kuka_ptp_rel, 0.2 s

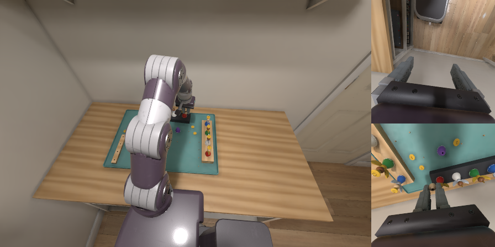R joints 99 31 18 91 0 25 -2, -17 -662 959, -4 -24 -97, 99 -14 0, 17. L joints -16 3 28 95 0 54 16, 403 87 1075, 0 0 -100, 0 100 0, 94. Torso joints 727. Base. Head -86 52. Camera -54 -77 1596, 4 -61 -79, -100 -7 0

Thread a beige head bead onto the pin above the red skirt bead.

R: PTP_REL {A1 -1.19, A2 4.38, A3 -2.10, A4 -5.93, A5 0.00, A6 3.56, A7 -0.22}
R: GRIP(14.1)
L: PTP_REL {A1 0.08, A2 -0.03, A3 0.02, A4 0.03, A5 0.03, A6 -0.03, A7 -0.10}
